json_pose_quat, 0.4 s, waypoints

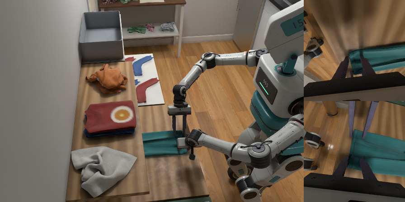R 547 -58 780, 4 47 -88, 100 1 5, 45. L 545 54 779, 6 -47 -88, 100 1 6, 44. Base. Camera 846 1022 2006, -9 -75 -66, -99 12 0
{"right": {"position": [0.547, -0.058, 0.780], "rotation": [0.155, -0.677, -0.694, -0.188], "gripper": 0.045}, "left": {"position": [0.545, 0.054, 0.779], "rotation": [0.191, 0.686, 0.685, -0.150], "gripper": 0.044}, "base": [0.000, 0.000, 0.000]}

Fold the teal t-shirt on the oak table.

{"right": {"position": [0.547, -0.059, 0.776], "rotation": [0.155, -0.677, -0.694, -0.187]}, "left": {"position": [0.545, 0.053, 0.775], "rotation": [0.188, 0.686, 0.686, -0.153]}}
